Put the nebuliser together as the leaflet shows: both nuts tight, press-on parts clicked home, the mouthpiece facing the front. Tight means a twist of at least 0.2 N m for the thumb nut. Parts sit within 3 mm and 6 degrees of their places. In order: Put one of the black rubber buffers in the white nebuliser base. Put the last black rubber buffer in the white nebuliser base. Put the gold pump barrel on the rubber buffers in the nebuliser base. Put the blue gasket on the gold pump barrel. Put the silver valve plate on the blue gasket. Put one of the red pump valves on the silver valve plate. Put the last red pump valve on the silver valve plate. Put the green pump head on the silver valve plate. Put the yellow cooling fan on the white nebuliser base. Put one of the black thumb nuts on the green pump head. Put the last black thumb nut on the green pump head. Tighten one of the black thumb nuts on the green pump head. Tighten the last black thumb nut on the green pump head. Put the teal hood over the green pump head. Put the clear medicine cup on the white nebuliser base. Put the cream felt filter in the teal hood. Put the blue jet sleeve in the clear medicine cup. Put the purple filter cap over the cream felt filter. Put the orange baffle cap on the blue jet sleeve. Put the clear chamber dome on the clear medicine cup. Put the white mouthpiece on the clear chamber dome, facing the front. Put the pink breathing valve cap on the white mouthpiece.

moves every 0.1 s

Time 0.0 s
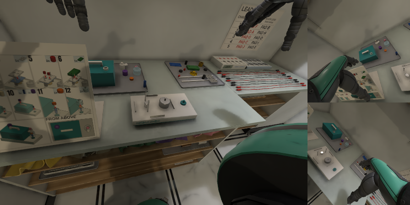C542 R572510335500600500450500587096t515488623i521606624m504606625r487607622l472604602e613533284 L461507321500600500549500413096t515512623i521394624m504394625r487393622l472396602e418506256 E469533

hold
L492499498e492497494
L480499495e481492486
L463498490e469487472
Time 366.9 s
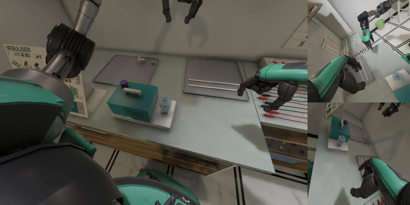C550 R571566304499600500439499579041t515508624i515584625m507543574r490541566l479539560e614547215 L514522350500600499403500523038t515480624i524427625m506427625r490460566l478461559e440531330 E531546

R565495482499496500500
R561495483500497499500
R551496486500498499500
R538496489
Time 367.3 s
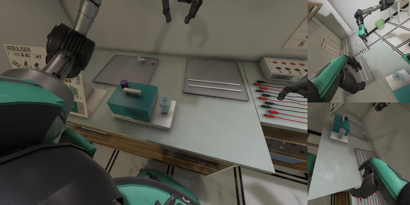C550 R595564298499600501436499577041t515508624i515584625m507543574r490541566l479539560e617544203 L514522350500600499403500523038t515480624i524427625m506427625r490460566l478461559e440531330 E531546

R523498493499499500500
R510499497
hold
hold
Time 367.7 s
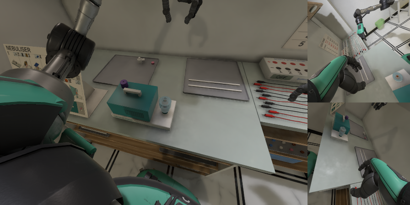C550 R599564297499600500435500576041t515508624i515584625m507543574r490541566l479539560e617543202 L514522350500600499403500523038t515480624i524427625m506427625r490460566l478461559e440531330 E531546

hold
hold
Lt500501500i500498500
Lt500508501i498490502m499510495
Lt500519502i496481502m499522479
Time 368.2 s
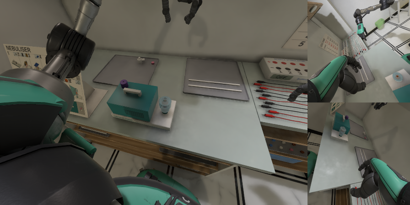C550 R599564297500600500436500576041t515508624i515584625m507543574r490541566l479539560e617543202 L514522350500600500403500523042t515484625i523421627m506433622r490460566l478461559e440531330 E531546

Lt500524500i493474499m500528459
Lt500524497i494477496m501519461
Li495486497
Lm501502491
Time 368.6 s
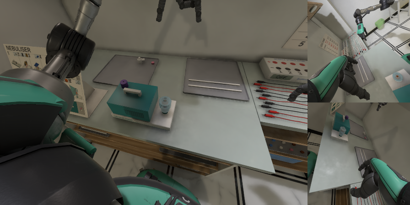C550 R599564297500600500436500576041t515508624i515584625m507543574r490541566l479539560e617543202 L514522350500600499403500523070t515510623i516394624m506457580r490460566l478461559e440531330 E531546

Lm500501494
Lm500500495
L497503505500498500500t500490501i499504501m500499496
L492510514500495500500t500484501i499509501
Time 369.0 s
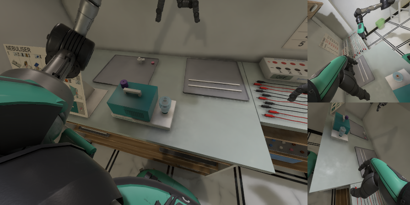C550 R599564297500600500436500576041t515508624i515584625m507543574r490541566l479539560e617543202 L514523352500600500402500521064t515507624i515399625m506457574r490460566l478461559e440531330 E531546

L485519526500490500500t500485501i500512501
L478528538500483500500t500487500i500508499
L474533545500477500500t500487500
L473535547500473500500t500493500i500506499
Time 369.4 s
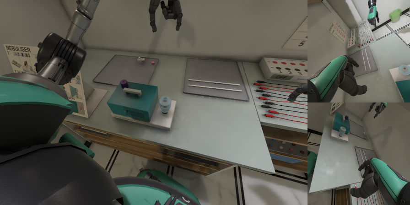C550 R599564297500600500436500576041t515508624i515584625m507543574r490541566l479539560e617543202 L505534368500600499400500495040t515489624i515410625m506456574r490460566l478461559e432535328 E531546

L473534546501471500500t500494500i500511500
L475532544501470500500t500497500i500512500
L476530541501469500500i500505500
L477529540501469500500t500498500i500503500
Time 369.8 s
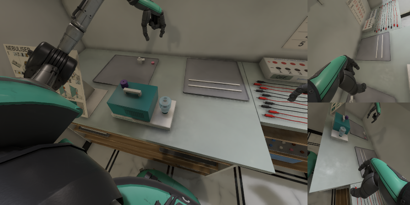C550 R599564297500600500436500576041t515508624i515584625m507543574r490541566l479539560e617543202 L495548385500600499411499454031t515485624i515421625m506456574r490460566l478461559e423539324 E531546

L478529539501469500500i500503500
L479528539502469500500t501493499i501510499m500500498r500500498l500499499e492502496
L479528539501469500500t500499500i500501500m499500500r499500500l500499500
L478528539501469500500m500500501r500500501
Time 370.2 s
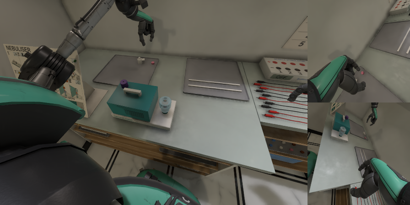C550 R599564297500600500436500576041t515508624i515584625m507543574r490541566l479539560e617543202 L485559402501600499439500421025t515481624i515426625m506457573r490460565l478461559e420540323 E531546

L479530540501469501500
L478531541501469501500
L477533543501469500500
L477537544502470500500
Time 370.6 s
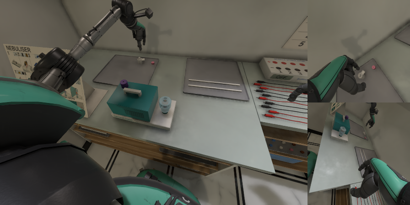C550 R599564297500600500436500576041t515508624i515584625m507543574r490541566l479539560e617543202 L475573419501600499478499402028t515483624i515424625m506456575r490460566l478460559e426543324 E531546

L479542539502473501500
L483545532501477501500
L489541522501483501500
L495531512502489501500
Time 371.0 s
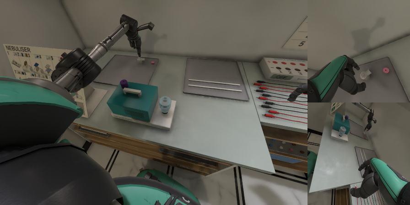C550 R599564297500600500436500576041t515508624i515584625m507543574r490541566l479539560e617543202 L469590431500600499507499400028t515483624i515424625m506456575r490460566l478460559e438545327 E531546

L499519504502494501500
L500509501501497500500
hold
hold
L501500500
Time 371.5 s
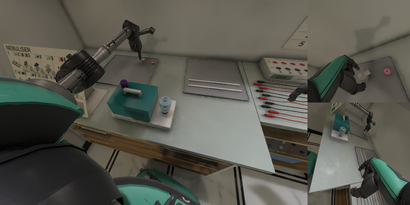C550 R599564297500600500436500576041t515508624i515584625m507543574r490541566l479539560e617543202 L469594431500600500511500401028t515483624i515424625m506456575r490460566l478460559e441547327 E531546

hold
hold
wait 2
L500499499
hold
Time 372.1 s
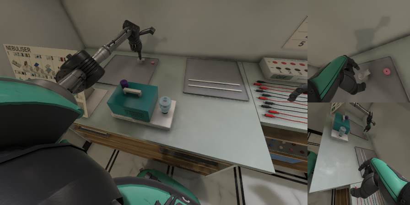C550 R599564297500600500436500576041t515508624i515584625m507543574r490541566l479539560e617543202 L469594431500600500511500401028t515483624i515424625m506456575r490460566l478460559e441547327 E531546

L499499499
L499499499
hold
hold
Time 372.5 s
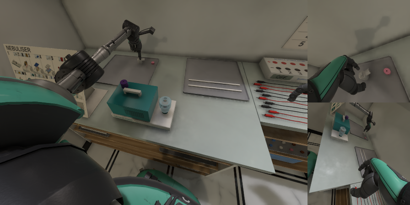C550 R599564297500600500436500576041t515508624i515584625m507543574r490541566l479539560e617543202 L468594431500600500511500401028t515483624i515424625m506456575r490460566l478460559e440547327 E531546

L495502505500497500500
L491505509500495501500
L493512508500496501500
L497518504501498500500
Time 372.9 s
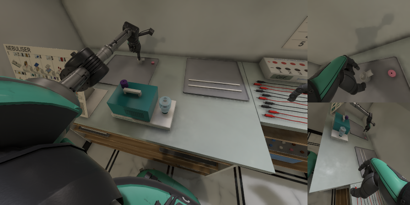C550 R599564297500600500436500576041t515508624i515584625m507543574r490541566l479539560e617543202 L466597434500600500516500401028t515483624i515424625m506456575r490460566l478460559e444546328 E531546

L499518501
L499513500
L500507500500500500500
L500504500
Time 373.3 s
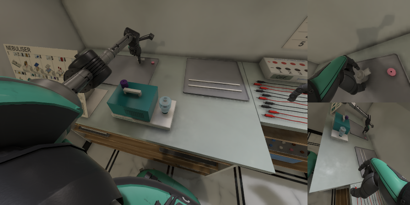C550 R599564297500600500436500576041t515508624i515584625m507543574r490541566l479539560e617543202 L466602434500600500517500401028t515483624i515424625m506456575r490460566l478460559e446547328 E531546

hold
hold
hold
Lt500495500i500505500
hold
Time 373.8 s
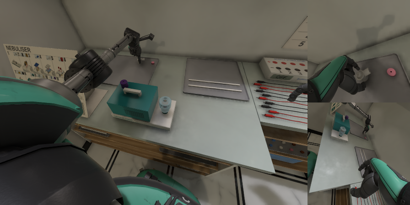C550 R599564297500600500436500576041t515508624i515584625m507543574r490541566l479539560e617543202 L466602434500600500517500401025t515481624i515426625m506456575r490460566l478460559e447547328 E531546

Lt500495500i500505500
Lt500496500i500505500
Lt500496500i500505500
Lt500496500i500505500
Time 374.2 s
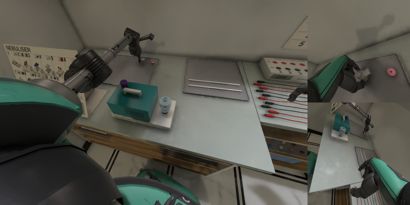C550 R599564297500600500436500576041t515508624i515584625m507543574r490541566l479539560e617543202 L466602434500600500517500401017t515476624i515431626m506456575r490460566l478460559e447547328 E531546

Lt500496500i500505500
Lt500498499i500503499
Lt500493498i501508498m500500498r500500498l501500499
Lt501488497i502512496m500500497r500500497l501500497
Lt501486497i502513497m500500497
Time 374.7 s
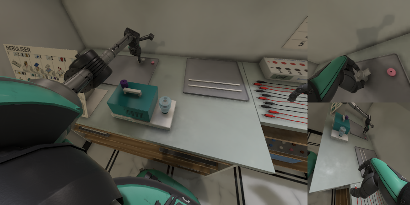C550 R599564297500600500436500576041t515508624i515584625m507543574r490541566l479539560e617543202 L466602434500600500517500401015t515475624i515433625m506456573r490460565l479460558e447547328 E531546

Lt501486497i502513497m500500497r500500497
Lm500500497r500500497l500500498
Lt501486497i502514496m500500497l500500498
Lm500500497r500500497l500499498
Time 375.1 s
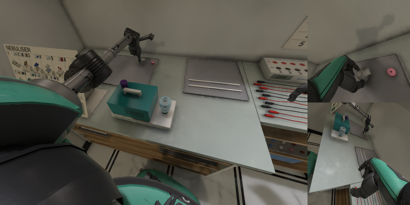C550 R599564297500600500436500576041t515508624i515584625m507543574r490541566l479539560e617543202 L466602434500600500517500401015t515474624i516434625m507456569r490460561l479460555e447547328 E531546

L500492499t502485496i502515495m500500497r500500497l501499498
L500478499500502500500m500500497l500499498
L500461498500505500500t502484496m500500497r500499497l500499498
L501444495500510500500i502515496m500500497l500500498e478484501
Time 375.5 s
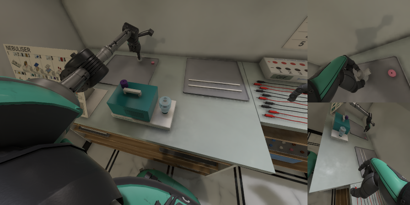C550 R599564297500600500436500576041t515508624i515584625m507543574r490541566l479539560e617543202 L466594434500600501514501401014t516474624i516434625m507456566r491460558l479459553e443546328 E531546

L504435489500515500500t501483495i502516495l500499498e473482500
L506433483499519500500t501482495i502517495m500499498r499499499
L509437474499522500500
L512441466499525500500r499498499
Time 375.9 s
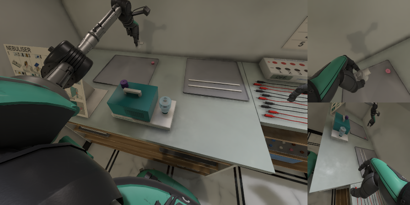C550 R599564297499600500436500576041t515508624i515584625m507543574r490541566l479539560e617544202 L469568427500600501489501401015t515474624i515434625m507455563r490459556l478458551e432540327 E531546

L514449457499527500500
L517456449498528499500
L519465443498529499500
L521474439498531500500e474496488
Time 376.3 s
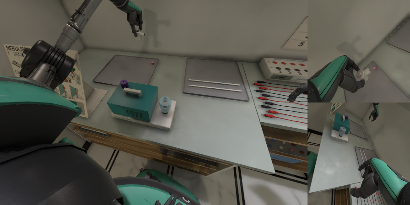C550 R599564297499600500436500576041t515508624i515584625m507543574r490541566l479539560e617544202 L475550407500600501452501412015t515474624i515434625m507455563r490457556l478458551e421538323 E531546

L522483436499532500500
L523490434498532500500
L523494434498532499500
L523497434498532499500
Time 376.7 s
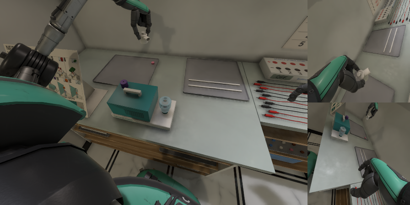C550 R599564297499600500436500576041t515508624i515584625m507543574r490541566l479539560e617543202 L485544381499600502419500442015t515474624i515434625m507455563r490457556l478458551e411537318 E531546

L523499433498531499500
L524500433498530500500
L523502434498529500500
L523506434498527500500e498501498
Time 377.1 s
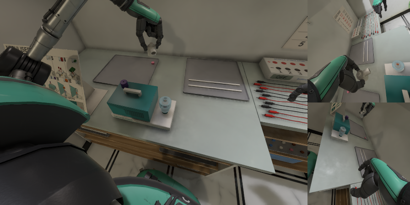C550 R599564297500600500436500576041t515508624i515584625m507543574r490541566l479539560e617543202 L494545354499600502402499481015t515474624i515434625m507455563r490457556l478458551e408537316 E531546

L523514436498525499500
L522524439499523499500
R500500500 L518536448499520499500
L513546462498517499500
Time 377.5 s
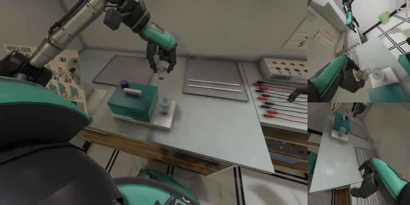C550 R599564297500600500436500576041t515508624i515584625m507543574r490541566l479539560e617544202 L503554330499600502401499513015t515474624i515434625m507455563r490457556l478458551e407540314 E531546

L508546477498513499500
L504536489499508500500
L501522497
L500510499
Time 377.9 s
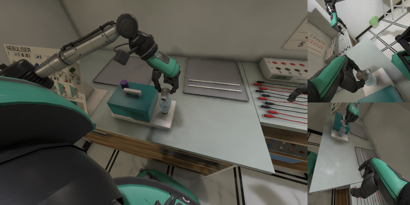C550 R599564297500600500436500576041t515508624i515584625m507543574r490541566l479539560e617544202 L505569324499600501403499525015t515474624i515434625m507455563r490457556l478458551e405543312 E531546

L500504500
hold
L500500500
hold
hold
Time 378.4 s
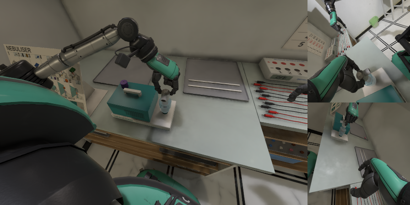C550 R599564297500600500436500576041t515508624i515584625m507543574r490541566l479539560e617544202 L505571324499600501403499525015t515474624i515434625m507455563r490457556l478458551e405543312 E531546

L500500500499501499500
L500501501
L499501503498501500500t500483495
L499501503498502500500
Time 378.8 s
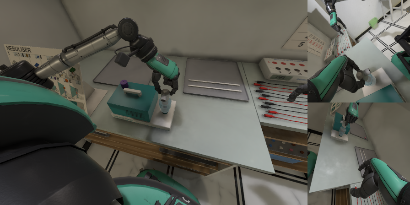C550 R599564297500600500436500576041t515508624i515584625m507543574r490541566l479539560e617544202 L505571324500600498404500527015t515474624i515434625m507455563r490457556l478458551e405544312 E531546

L500502502
L500504500
L500506500
L500506500
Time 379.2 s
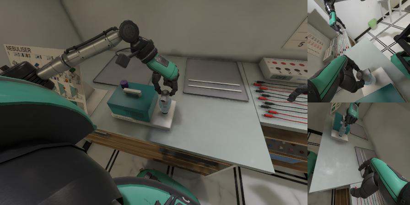C550 R599564297500600500436500576041t515508624i515584625m507543574r490541566l479539560e617544202 L505573325500600498404501528015t515474624i515434625m507455563r490457556l478458551e405544312 E531546

L500506500
L500505500
L500506500
L500507500
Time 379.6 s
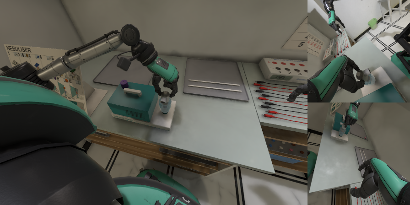C550 R599564297500600500436500576041t515508624i515584625m507543574r490541566l479539560e617544202 L505575325500600498404501528014t514474624i515434625m507455563r490457556l478458551e405545312 E531546

L500507500
L500508500
L499509500
L499510499
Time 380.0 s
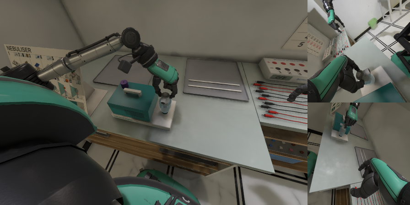C550 R599564297500600500436500576041t515508624i515584625m507543574r490541566l479539560e617544202 L505577325500600498404501528014t514474624i515434625m507455563r490457556l478458551e405545311 E531546

L500508499
L500500500
hold
hold
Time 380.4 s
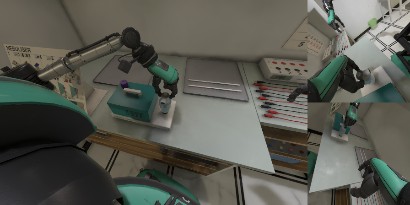C550 R599564297500600500436500576041t515508624i515584625m507543574r490541566l479539560e617544202 L505576325500600498404501528015t514474624i515434625m507455563r490457556l478458551e405545311 E531546

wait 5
Lt503482496
hold
hold
Lt502487497i502513497
L499501501t502490498i502510498
Lt502492498i502508498
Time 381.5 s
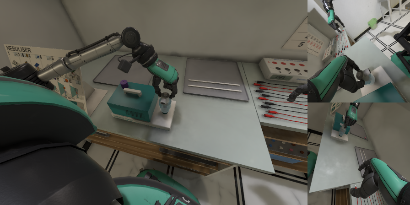C550 R599564297500600500436500576041t515508624i515584625m507543574r490541566l479539560e617544202 L505576325500600498404501528015t515474624i515433625m507455563r490457556l478458551e405545311 E531546

Lt501494499i501507499
Lt501495499i501506499m500500501r500500501
Lt501496499i500505499m500500502l500501501
Lr500500502l501501502
Li500504499m500501503r500501502
Lt500497500i500503500m500501502
Lt500499500i500501500m500500499r500500499l500500499
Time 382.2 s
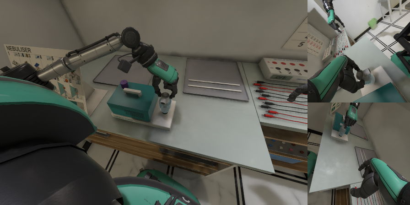C550 R599564297500600500436500576041t515508624i515584625m507543574r490541566l479539560e617544202 L505576325500600498404501528016t515475624i515432626m507456566r490458558l479459553e405545311 E531546

Lt500501500i501500500
Lt500502500i500499500
Lt500502500i500498500
L500500500t500503500i500498500
Lt500506500i500494500m500500502r500500501l500500501
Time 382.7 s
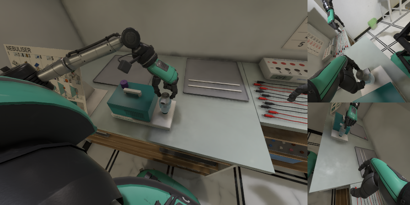C550 R599564297500600500436500576041t515508624i515584625m507543574r490541566l479539560e617544202 L505577325500600498404501528020t515478624i515430626m507456564r490458557l478459552e405545311 E531546

Lt500505500i500494500m500501505r500502503l500501504
Lm500500506r500502506l500501503
Lm500500506r500501505l501502503
L500497500m500500505r500500504l501502503
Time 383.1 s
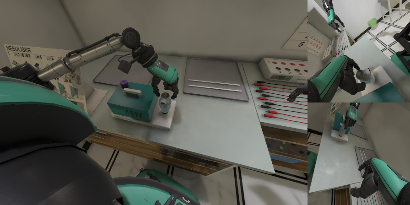C550 R599564297500600500436500576041t515508624i515584625m507543574r490541566l479539560e617544202 L505577325500600498404501528027t514482624i515424626m507456571r490460563l478461555e405545311 E531546

L500485500r500499503
L499474503499499500500m499500502r500500502l500500502
L497475521500494500500r500500502
L494485541500488501500m500500501l500500501
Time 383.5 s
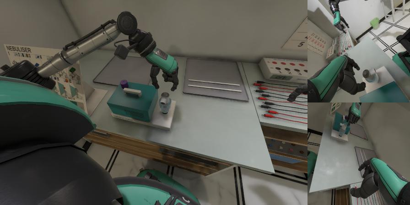C550 R599564297500600500436500576041t515508624i515584625m507543574r490541566l479539560e617544202 L504568331500600498403501523027t514482624i515424626m506456574r490460565l478461558e406544313 E531546

L492501556500482501500l501500501
L490514562500477500500l501500501
L490521564501473500500
L490522564501470501500
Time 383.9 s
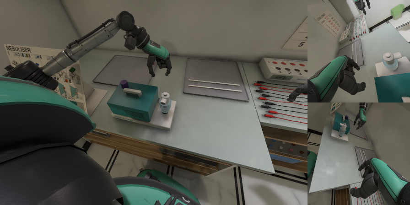C550 R599564297500600500436500576041t515508624i515584625m507543574r490541566l479539560e617544202 L500573356501600497401500489027t514482624i515424626m506456574r490460566l479462559e407545313 E531546

L491521563502468501500
L491521562502467501500
L491521560502467501500
L491521560502467501500
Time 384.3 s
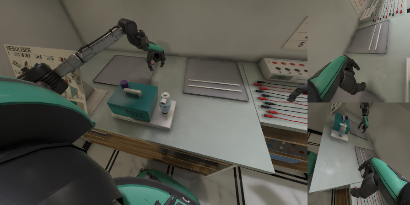C550 R599564297500600500436500576041t515508624i515584625m507543574r490541566l479539560e617544202 L496582381500600498416499446027t514482624i515424626m506456574r490460566l479461559e412549316 E531546

L491520562502467501500
L491521563502468501500
L491521564502469501500
L491522564502471501500
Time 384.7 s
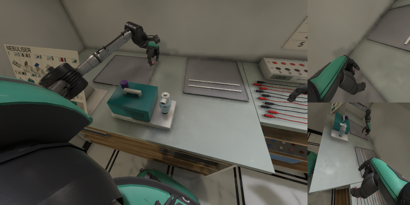C550 R599564297500600500436500576041t515508624i515584625m507543574r490541566l479539560e617544202 L492590407501600498448498415027t514482624i515424626m506456574r490460566l479461559e425553321 E531546

L492522562502476501500
L493523555502481502500
L495521538502486502500
L497518522503492501500
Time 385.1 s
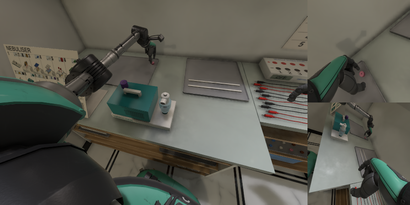C550 R599564297500600500436500576041t515508624i515584625m507543574r490541566l479539560e617543202 L489599426500600498470498405027t514482624i515424626m506456574r490460566l479461559e446550327 E531546

L498512510503496501500
hold
hold
L500500500
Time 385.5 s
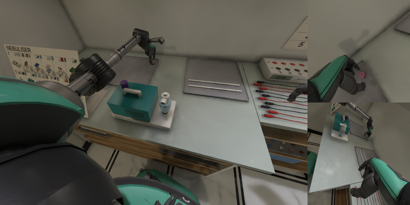C550 R599564297500600500436500576041t515508624i515584625m507543574r490541566l479539560e617544202 L489601428499600500472500404027t514482624i515424626m506456574r490460566l479461559e449550327 E531546

hold
L500500500
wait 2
L500500501t501499500i500502499
L500502502t501496500i500505499m500500499r500500499l500499500
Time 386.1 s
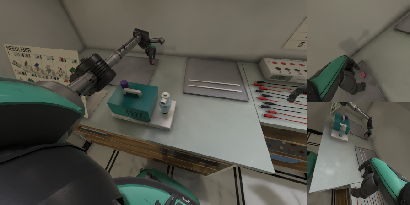C550 R599564297500600500436500576041t515508624i515584625m507543574r490541566l479539560e617544202 L489602428499600500472500404026t515482624i515425625m506456574r490460566l479461559e449550327 E531546

L501503504t501498500i500503500m499500500r500501500
L501503505i500501500r500501500
L501503504500500499500t500497500i500503500m500500499r500500498l500500499
L500503502t499500500i500501500m500500501r500499500l500500501
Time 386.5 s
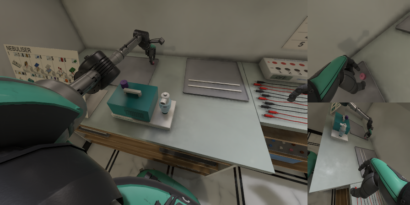C550 R599564297500600500436500576041t515508624i515584625m507543574r490541566l479539560e617544202 L489603430500600500472500404021t515479624i515428625m506456573r490460565l479461559e453549328 E531546

L500503500t500497500i500503500m500500499r500499499l500500499
L499504500t500499500i499500500m500500501r500500501l500500501
L500504500t500497500i500503500m500500499r500500499l501500500
L500504500t500500501i500499500m500500501r500500501l500500501
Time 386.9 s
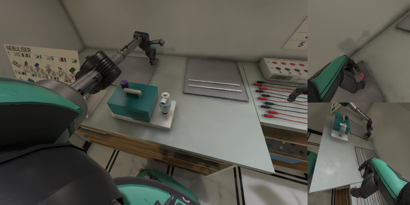C550 R599564297500600500436500576041t515508624i515584625m507543574r490541566l479539560e617544202 L489605430500600500472500404019t515477624i515430625m506457573r490460565l479461559e454549327 E531546

L500504500t500501500
L500504499t500501500i500499500
L500503500
L500504500
